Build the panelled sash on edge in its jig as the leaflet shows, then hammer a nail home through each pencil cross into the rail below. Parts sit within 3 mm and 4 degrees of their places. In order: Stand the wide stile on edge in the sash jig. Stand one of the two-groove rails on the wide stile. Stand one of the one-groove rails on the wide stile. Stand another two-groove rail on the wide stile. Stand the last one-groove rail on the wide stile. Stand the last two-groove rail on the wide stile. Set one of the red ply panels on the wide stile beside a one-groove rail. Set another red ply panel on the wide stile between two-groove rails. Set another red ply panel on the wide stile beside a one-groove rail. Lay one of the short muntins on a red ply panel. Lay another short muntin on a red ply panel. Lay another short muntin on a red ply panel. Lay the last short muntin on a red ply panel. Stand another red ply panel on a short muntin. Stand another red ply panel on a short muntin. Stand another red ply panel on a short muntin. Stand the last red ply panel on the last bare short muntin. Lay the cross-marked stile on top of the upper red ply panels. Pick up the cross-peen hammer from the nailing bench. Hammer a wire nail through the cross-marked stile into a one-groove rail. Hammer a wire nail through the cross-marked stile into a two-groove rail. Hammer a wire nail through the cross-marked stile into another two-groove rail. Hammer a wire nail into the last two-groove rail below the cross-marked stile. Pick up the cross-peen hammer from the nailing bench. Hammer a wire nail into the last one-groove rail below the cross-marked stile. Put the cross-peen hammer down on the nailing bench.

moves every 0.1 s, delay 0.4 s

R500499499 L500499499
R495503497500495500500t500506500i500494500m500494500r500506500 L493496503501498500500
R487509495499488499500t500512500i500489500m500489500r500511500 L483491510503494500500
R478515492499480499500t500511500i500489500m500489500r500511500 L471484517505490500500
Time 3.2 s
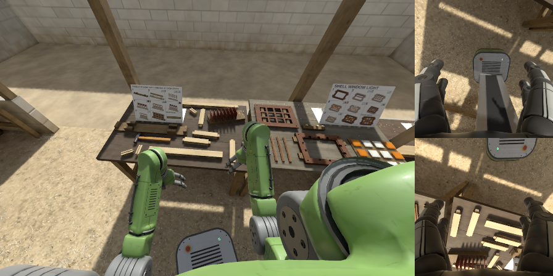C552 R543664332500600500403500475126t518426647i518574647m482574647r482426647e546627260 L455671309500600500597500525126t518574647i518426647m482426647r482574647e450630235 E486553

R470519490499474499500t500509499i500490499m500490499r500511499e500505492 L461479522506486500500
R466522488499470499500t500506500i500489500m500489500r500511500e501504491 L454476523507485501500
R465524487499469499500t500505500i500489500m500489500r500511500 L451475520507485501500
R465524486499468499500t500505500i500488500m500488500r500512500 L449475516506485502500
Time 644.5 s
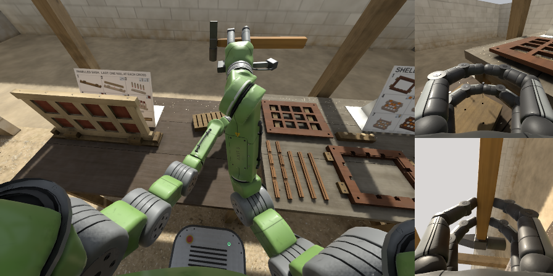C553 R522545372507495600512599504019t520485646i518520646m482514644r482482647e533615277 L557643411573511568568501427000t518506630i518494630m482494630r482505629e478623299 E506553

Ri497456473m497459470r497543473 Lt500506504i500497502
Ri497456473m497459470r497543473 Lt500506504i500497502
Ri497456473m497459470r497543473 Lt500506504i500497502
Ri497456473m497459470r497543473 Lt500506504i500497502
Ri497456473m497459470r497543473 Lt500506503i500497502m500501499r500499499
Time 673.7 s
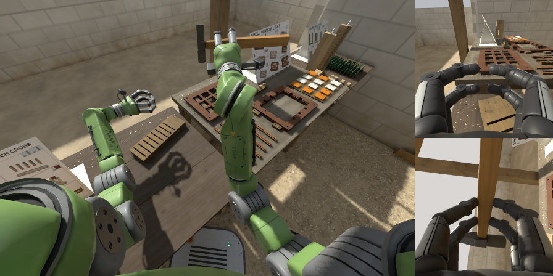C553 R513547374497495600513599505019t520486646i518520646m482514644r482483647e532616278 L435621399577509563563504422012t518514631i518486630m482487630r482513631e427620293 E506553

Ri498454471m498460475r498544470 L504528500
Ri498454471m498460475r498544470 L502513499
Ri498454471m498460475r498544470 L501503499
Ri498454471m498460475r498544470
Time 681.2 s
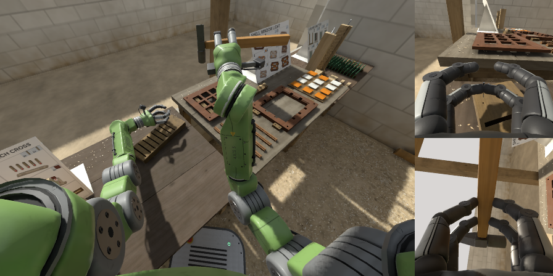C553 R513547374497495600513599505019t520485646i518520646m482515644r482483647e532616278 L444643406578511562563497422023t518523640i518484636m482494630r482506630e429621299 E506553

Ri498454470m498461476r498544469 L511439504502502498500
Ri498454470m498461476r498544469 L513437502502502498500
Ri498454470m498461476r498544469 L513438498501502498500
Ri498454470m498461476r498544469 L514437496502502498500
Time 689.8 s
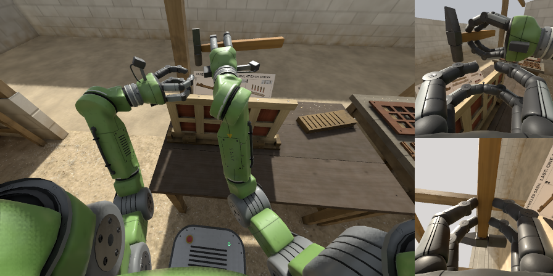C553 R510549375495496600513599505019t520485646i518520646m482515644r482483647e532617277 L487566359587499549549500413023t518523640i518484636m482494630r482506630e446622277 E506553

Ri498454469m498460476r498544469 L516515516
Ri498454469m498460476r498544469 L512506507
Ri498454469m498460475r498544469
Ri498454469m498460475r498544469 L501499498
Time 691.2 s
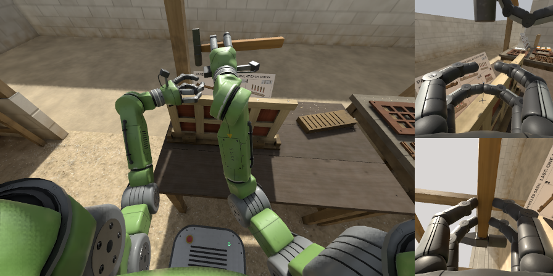C553 R510549375495496600513599505019t520485646i518520646m482515644r482483647e532617277 L493581376586502550550502414023t518523640i518484636m482494630r482506630e448624282 E506553

R497497496500501503500i498454469m497460476r497544469 L501502499500500498500
R496497496500501504500i498454469m497460476r497544469 L500504499
R498498497500501503500i498454469m497460475r497544469 L500504499500500498500
R500498498i498454469m497460475r497544469 L500504499
Ri497454469m497460476r497544469 L501505499
Ri497454469m497460476r497544469 L501506499
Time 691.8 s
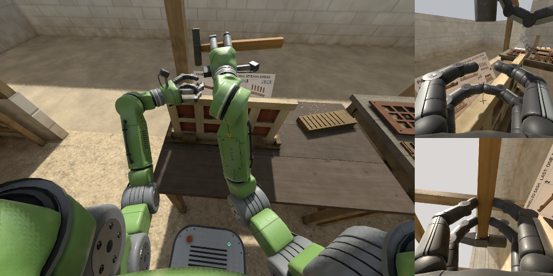C553 R509549374496496600510599505019t520485646i518520646m482515644r482483647e530617277 L493582376586501550550501414023t518523640i518484636m482494630r482506630e448625281 E506553

Ri497454469m497460476r497544469 L501508499
Ri497454469m497460475r497544469 L501507499
Ri497454469m497460475r497544469
Ri497454469m497460475r497544469
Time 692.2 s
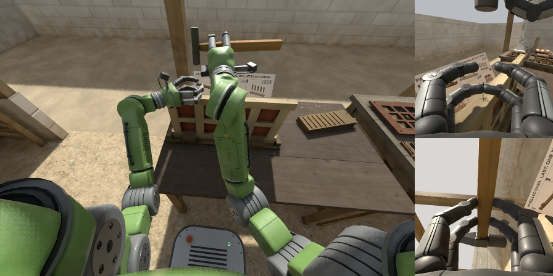C553 R509548374497496600509599504019t520485646i518520646m482515644r482483647e530617277 L493584376586499550550500414023t518523640i518484636m482494630r482506630e449626280 E506553

Ri497454469m497460476r497544469
Ri497454469m497460476r497544469
R501530499i497454469m497460475r497544469
R501597500i497454469m497460475r497544469
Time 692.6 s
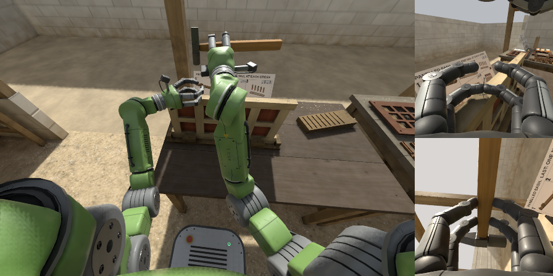C553 R509548374497496600509599504019t520485646i518520646m482515644r482483647e530617277 L493586376586499550550500414023t518523640i518484636m482494630r482506630e449627280 E506553

R501599500i497454469m497459474r497544469
R501503498i497454469m497459474r497544469
R500422499i497454469m497461475r497546469 Lt500503499i500496501m500501499
R499415497i497455469m497460475r497543470
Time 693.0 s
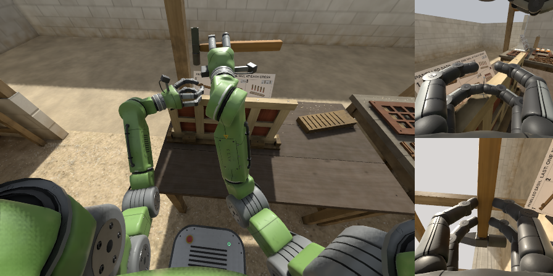C553 R509557374497496600509599504019t520485646i518520646m482515644r482483647e535626269 L493586376586499550550500414023t518523640i518484636m482494630r482506630e449627280 E506553

R499454497i497455469m497460475r497543470
R501480497i497455469m497460475r497543470 Lt500503500i500496501
Ri497455469m497460475r497543470 Lt500504500i500496501
Rt500530484i497455469m497460475r497543470 Li500496501m500501500r500499500
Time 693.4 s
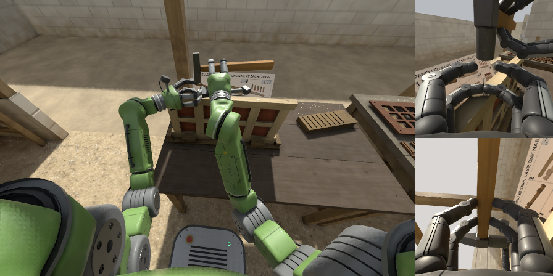C553 R509556374497496600509600505019t520485646i518520646m482515644r482484647e531620275 L493586376586500550550500414027t518525640i518481637m482494630r482506630e449627279 E506553

Ri497455469m497460475r497543470
Ri497455469m497460475r497543470 Lm500501500
Ri497455469m497460475r497543470 Lt500499500i500501500m500500499r500500499
Ri497455469m497460475r497543470 Lt500500501i500501501m500499499r500501499
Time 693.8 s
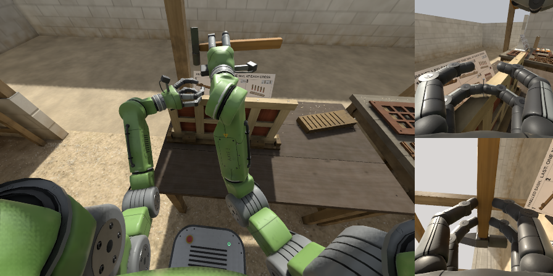C553 R509548374497496600509599504019t520485646i518520646m482515644r482484647e530617277 L493586376586500550550500414036t518529639i518477638m482494630r482506630e449627280 E506553

Ri497455469m497460475r497543470 Lt500500502i500500503m500498500r500502500
Ri497455469m497460475r497543470 Lt500502503i500499504m500497500r500503500
Ri497455469m497460475r497543470 Lt500506505i500491507m500491500r500509500
Ri497455470m497460475r497543471 Lt500514507i500481506m500480501r500520501
Ri497455470m497460475r497543471 Lt500518504i500474503m500471510r500529509
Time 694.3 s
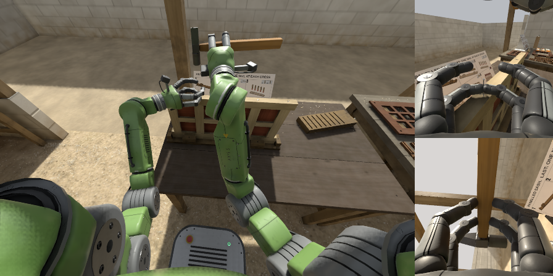C553 R509548374497496600509599504019t520485646i518520646m482515644r482484647e530617277 L493586376586500550550500414038t518530640i518476639m482493630r482506630e449627280 E506553

Ri497455469m497460475r497543471 Lt500520501i500473500m500471515r500534516
Ri497455469m497460475r497543471 Lt500519500i500475500m500474513r500526513
Ri497455469m497460475r497543471 Lt500511499i500485499m500481507r500519507
Ri497455470m497460475r497543471 Li500494499
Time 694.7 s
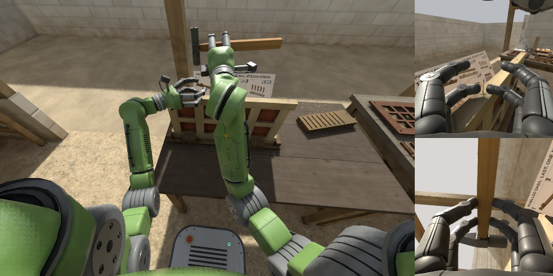C553 R509548374497496600509599504019t520485646i518520646m482515644r482484647e530617277 L493586376586500550550500414062t518541647i518462647m482480631r482520631e449627280 E506553

Ri497455470m497460475r497543471 Lt500499499i500501499
Ri497455470m497460475r497543471 Lt500497500i500503500m500498500
Ri497455470m497460475r497543471 Lt500496500i500504500
Ri497455470m497460475r497543471 Lt500496500i500504500
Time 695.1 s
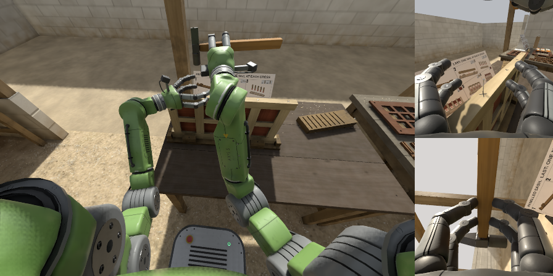C553 R509548374497496600509599504019t520485646i518520646m482515644r482484647e530617277 L493586376586500550550500414109t518561647i518435647m482448646r482552646e449627280 E506553

Ri497455470m497460475r497543471 Lt500497500i500504500
Ri497455470m497460475r497543471 Li500504500
Ri497455470m497460475r497543471 Li500505500
R501498500499503500500i497455469m497460474r497543471 L495497496
R501498504495509499500i497455469m497460474r497543471 L484493490i500502500
R499497507493516499500i497455469m497460474r497543471 L471488489500498501500
R498495506492523499500i497455469m497460474r497543471 L460483494500494501500
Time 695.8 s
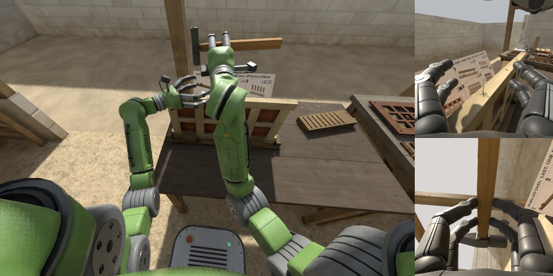C553 R509548374497496600509599504019t520485646i518520646m482515644r482484647e530617277 L493586376586500550550500414096t518555647i518443646m482445647r482555647e449627280 E506553

R496496501493528499500i497455470m497460475r497543472 L452480500500491500500
R494496492496531499500i497455470m497460475r497543472 L448480504500489500500
R491499482501531499500i497455469m497460474r497543471 L446482505500488500500
R487501473506529499500i497455469m497460474r497543471 L445486503500487500500
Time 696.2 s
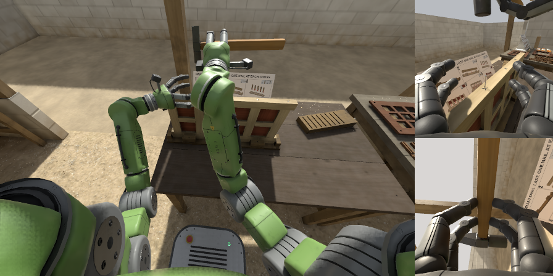C553 R509548377517504598511599494019t520485646i518520646m482515644r482484647e522609281 L482582373584500554554500416094t518555647i518445646m482445647r482555647e445626279 E506553

R485502469508526499500i497455469m497460474r497543471 L444490500500486500500
R486501471509519499500i497455470m497460475r497543472 L443496497500486500500
R490500479507512499500i497455470m497460475r497543472 L443502494501486500500
R496501490504506500500i497455470m497460475r497543472 L444509492501486500500
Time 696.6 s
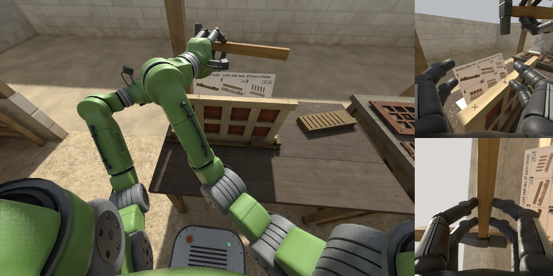C553 R507548371556504583509599489019t520485646i518519646m482515644r482484647e509601281 L460575376575500567567500425094t518555647i518445646m482445647r482555647e439623279 E506553

Ri497455470m497460475r497543472 L447513491500486500500
Ri497455470m497460474r497543472 L451516489500488500500
R501498498i497455470m497460474r497543472 L457515489500489500500
Ri497455470m497460474r497543472 L467513490500491500500
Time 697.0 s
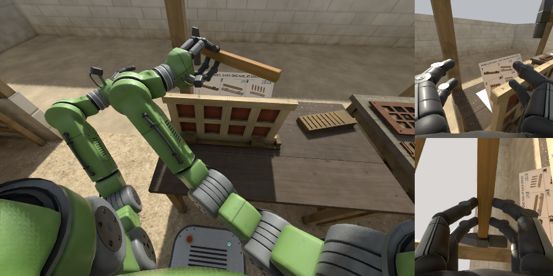C553 R503549362571496570509600496019t520485646i518519646m482515644r482484647e504600280 L435576374560500580580500440094t518555647i518445646m482445647r482555647e434623276 E506553

Ri497455470m497460474r497543472 L480509493500494500500
Ri497455470m497460474r497543472 L492504496
Ri497455470m497460474r497543472 L499500498
Ri497455470m497460474r497543472
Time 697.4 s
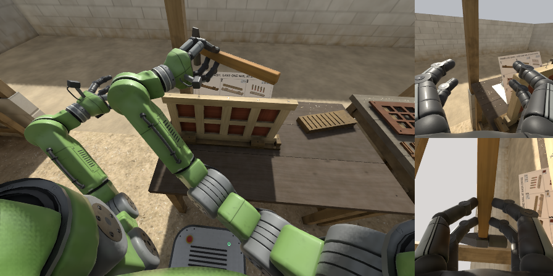C553 R503549362571496570509600496019t520485646i518519646m482515644r482484647e504600280 L417582371547500588588500453094t518555647i518445646m482445647r482555647e432626270 E506553

Ri497455470m497459474r497543472
R501499498501500500500i497455470m497459474r497543472 B496500500
Ri497455470m497459474r497543472 B485501502
R501498497i497455470m497459474r497543472 B470502503
Ri497455470m497459474r497543472 B459503504
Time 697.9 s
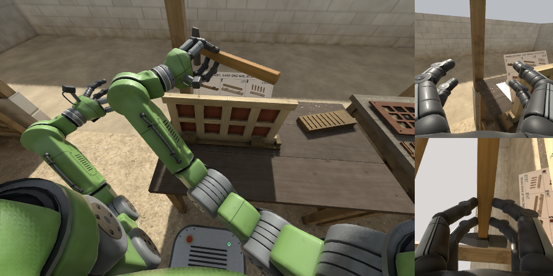C553 R503549362571496570509600496019t520485646i518519646m482515644r482484647e504600280 L414583370545500589589500455094t518555647i518445646m482445647r482555647e432626269 E506553

Ri497455470m497459474r497543472 B458503504
Rt500530483i497455470m497459474r497543472 B468503504
Ri497455470m497459474r497543472
Ri497455470m497459474r497543472
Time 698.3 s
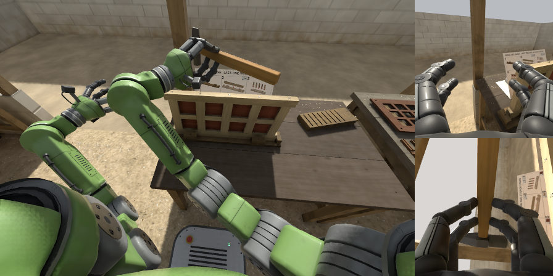C553 R503549361571496570509600496019t520485646i518519646m482515644r482484647e504600279 L414584369545501589589500455094t518555647i518445646m482445647r482555647e432626269 E506553

Ri497455470m497459474r497543472
Ri497455470m497459474r497543472
Ri497455470m497459474r497543472
Ri497455470m497459473r497542472
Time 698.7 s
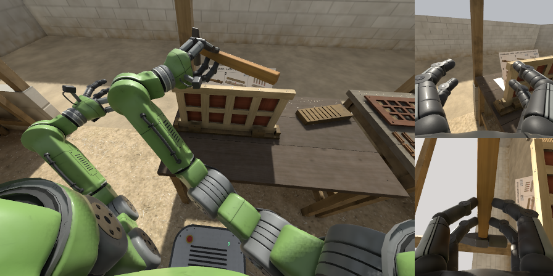C552 R503548363571495570509600497019t520485646i518519646m482515644r482484647e504600283 L415583371545500589589500455094t518555647i518445646m482445647r482555647e433626272 E506553

Ri497455470m497459473r497542472
Ri497455470m497459473r497543472
Ri497455470m497459473r497543472
Ri497455470m497459473r497542472
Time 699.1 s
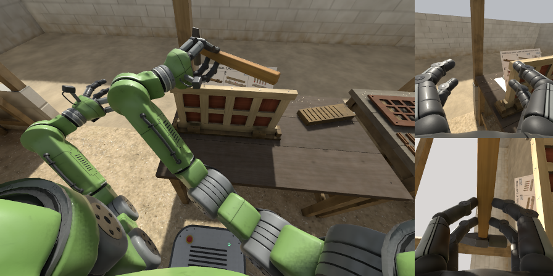C553 R503548362571496570509600497019t520485646i518519646m482515644r482484647e504600280 L414583370545500589589500455094t518555647i518445646m482445647r482555647e432626269 E506553

Ri497455470m497459473r497542472
R503505496497499501500i497455470m497459473r497542472
R507517497490498502500i497455470m497459473r497542472
R512532497482498504500i497455470m497459473r497542472
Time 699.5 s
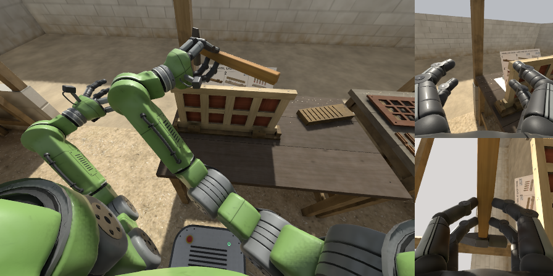C553 R503549363571496570509600496019t520485646i518519646m482515644r482484647e504600280 L414584370545500589589500455094t518555647i518445646m482445647r482555647e432626269 E506553

R516543497477497506500i497455470m497459473r497542472
R517550496474496507500i497455470m497459473r497542472
R517552494473495508500i497455470m497459473r497542472
R516552493473495508500i497455470m497459473r497542473
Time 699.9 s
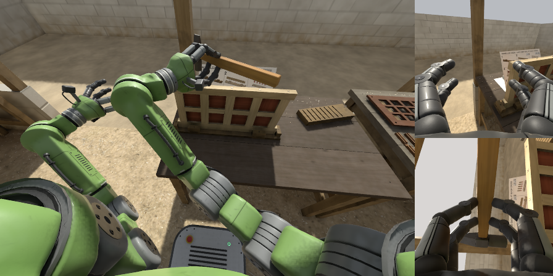C553 R505556362570507571507598483019t520485646i518519646m482515644r482484647e506602279 L414583370545500589589500455094t518555647i518445646m482445647r482555647e432626270 E506553

R515553493474495509500i497455470m497459473r497542473
R514554494475495510500i497455470m497459473r497542473
R514555495475495511500i497455470m497459473r497542473
R514554497476495511500i497455470m497459473r497542473
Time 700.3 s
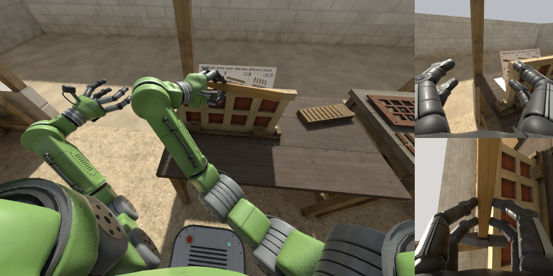C553 R512579361563540567501585448019t520485646i518519646m482515644r482484647e513605278 L414583370545500589589500455094t518555647i518445646m482445647r482555647e432626270 E506553

R513554498477495512500i497455470m497459473r497542473e524497502 Le500501500
R511555499477495514500i497455470m497459473r497542473
R510556500477494516500i497455470m497459473r497542473
R508556502477493517500i497455470m497459472r497542473
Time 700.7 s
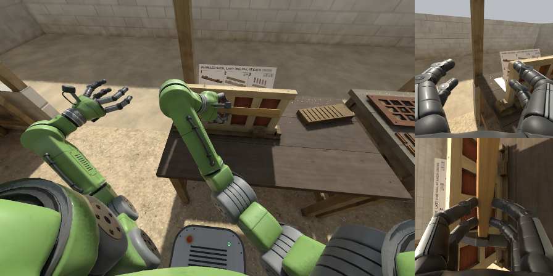C553 R517603359550570551496561421019t520485646i518519646m482515644r482484647e522608278 L414583370545500589589500455094t518555647i518445646m482445647r482555647e432626270 E506553

R507554504478493518500i497455470m497458472r497542473
R506551505480494518500i497455470m497458471r497542473
R504548505483495517500i497455470m497458471r497543473
R502541504489496513500i497455471m497458471r497543473
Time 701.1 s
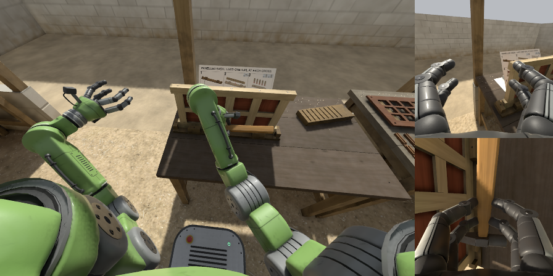C553 R520629359530591527494531405019t520485646i518519646m482515644r482483647e531610281 L414584370545500589589500455094t518555647i518445646m482445647r482555647e432627270 E506553

R501532501495498507500i497455471m498458471r497543473
R500519499i497455470m498458471r497543472
R500507499i497455470m498458471r497543472
Ri497455470m498458470r497543472
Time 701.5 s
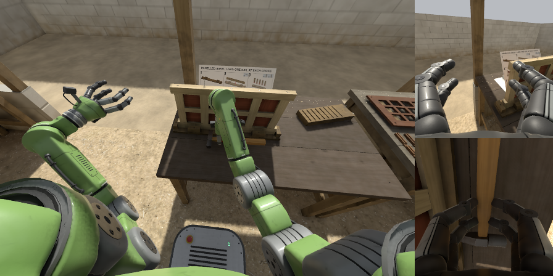C553 R521650360508600504497504400019t520485646i518519646m482515644r482483647e537615288 L414584370545500589589500455094t518555647i518445646m482445647r482555647e432627269 E506553

Ri498455471m498458471r497543473
Ri498456471m498458471r497543473
R502502499500500501500i498456471m498458471r497543473
R502509500500501501500i498455470m498458470r497543472
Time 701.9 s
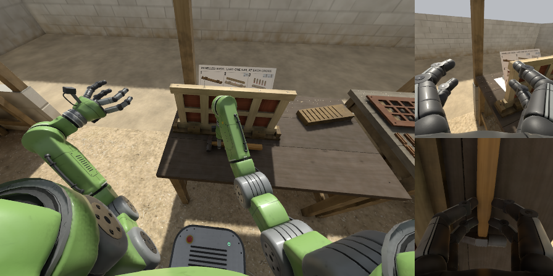C553 R521655360506600503497504400019t520485646i518519646m482515644r482483647e537619288 L414584370545500589589500455094t518555647i518445646m482445647r482555647e432627270 E506553

R502513500i498455471m498458471r497543473e502505500
R501511499i498456471m498458471r497543473e501504499
R501506499i498456471m498458471r497543473e501503498
Ri498456471m498458471r498543473e501501500
Ri498456471m498458471r498543473
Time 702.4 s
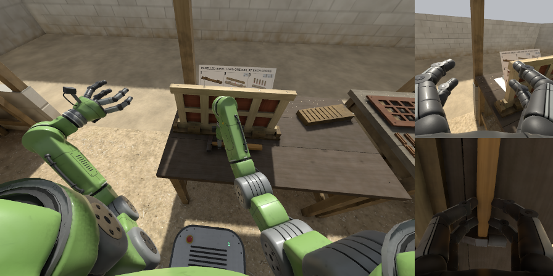C553 R521658360506600503497503400019t520485646i518519646m482515644r482483647e538621288 L414584370545500589589500455094t518555647i518445646m482445647r482555647e432627269 E506553

R500498498500500501500i498456471m498458471r498543473
Ri498456471m498458471r498543473
R501498499t499529484i498457473m498459472r498541474
R501499500t499515494i499477490m499478490r499522491
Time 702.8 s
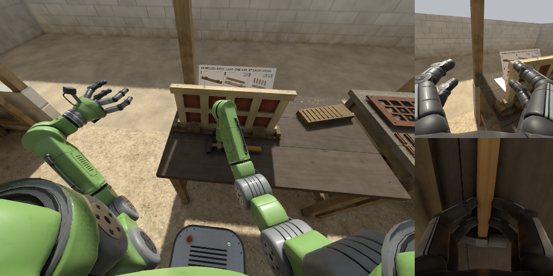C553 R521661361506600503497503400019t521485646i518519646m482515644r482483647e538622288 L414584370545500589589500455094t518555647i518445646m482445647r482555647e432627269 E506553

Rt500499500i500499500m500499500r500500501
Ri500501500m500501500r500499500
Rt500499499i500502500m500501500r500499499
Rt500499499i500502500m500501500r500499499
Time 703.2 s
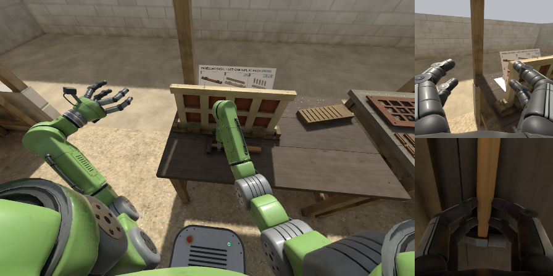C553 R521661360505600503497503400019t520484646i518519646m482515644r482483647e538622288 L414585370545500589589500455094t518555647i518445646m482445647r482555647e432627269 E506553

Rt500498500i500502500m500502500r500498500
Rt499491500i500508500m500511500r500490499
R501500498t499486500i500513500m500516501r500487499
Rt499489500i500510500m500512501
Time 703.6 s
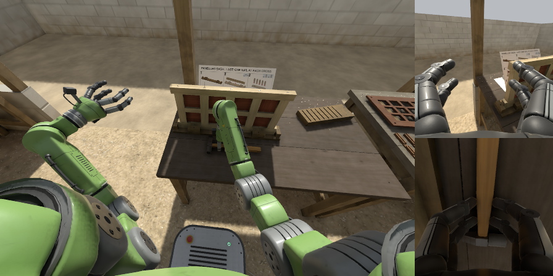C553 R521661361505600503497503400025t520481647i518522646m482517645r482480648e538622288 L414585370545500589589500455094t518555647i518445646m482445647r482555647e432627270 E506553

Rt499494500i500505500m500507501r500494500
Rr500498500
hold
hold
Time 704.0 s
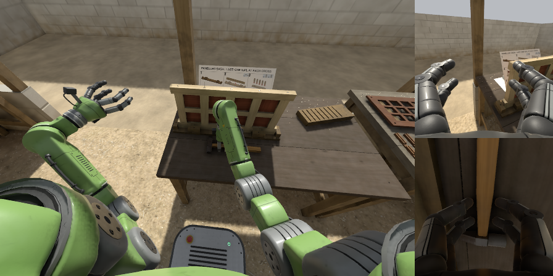C553 R521661360505600503497503400045t519470647i518531646m482529646r482470647e538622288 L414585370545500589589500455094t518555647i518445646m482445647r482555647e432627270 E506553

R502501499499502501500t500501500i500499500m500499500r500501500
R503503500498505503500t500504499i500494499m500494499r500507499
R503504500498506504500t500501500i500499500m500499500r500501500
R503503500499505504500m500501500
R502501500499503502500
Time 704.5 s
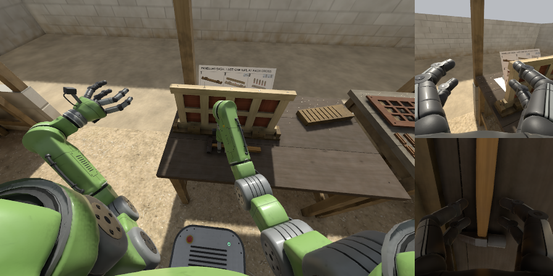C553 R521662360505600503496503400050t519467647i518533646m482532646r482467647e538622288 L414585370545500589589500455094t518555647i518445646m482445647r482555647e432627270 E506553

R501500499
hold
hold
Rt500503500i500498500m500498500r500503500
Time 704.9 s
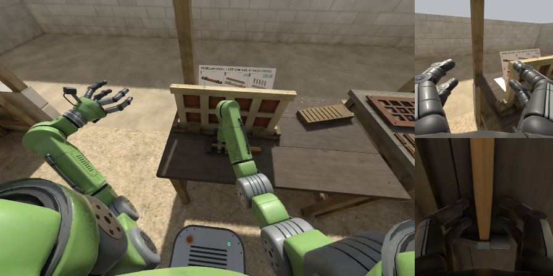C553 R522663361500600500489500401047t519468646i518532646m482531646r482469647e540622289 L414585370545500589589500455094t518555647i518445646m482445647r482555647e432627270 E506553

Rt500505500i500495500m500496500r500505500
Rm500496500r500505500
Rt500505500i500495500m500496500r500505500
Rt500505500i500495500m500496500r500505500
Rt500505500i500496500m500496500r500505500
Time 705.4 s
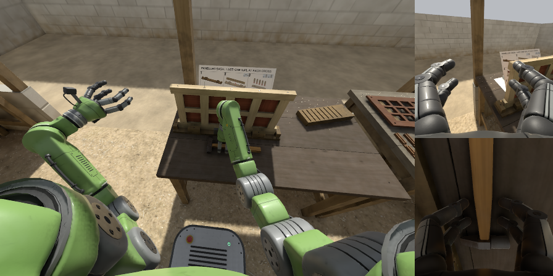C553 R522663361500600500488500401045t519470647i518531646m482531646r482470647e540622289 L414585370545500589589500455094t518555647i518445646m482445647r482555647e432627270 E506553

Rt500505500i500496500m500496500r500505500
Rt500505500i500496500m500496500r500505500
Rt500505500i500496500m500496500r500505500
Rt499500500i500496500m500496500r500505500
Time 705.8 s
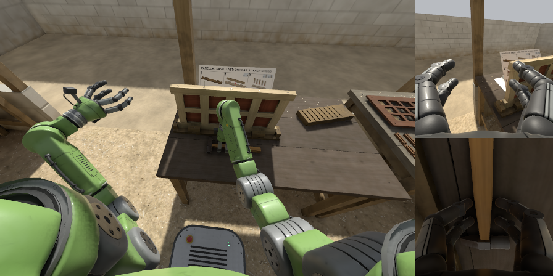C553 R522663361500600500488500401033t519476646i518525646m482526646r482476647e540622289 L414585370545500589589500455094t518555647i518445646m482445647r482555647e432627270 E506553

R501499499t500498500i500501500m500496500r500505500
Ri500501500m500496500r500505500
Rm500496501r500500499
Rt500508498i500489497m500491497r500510496
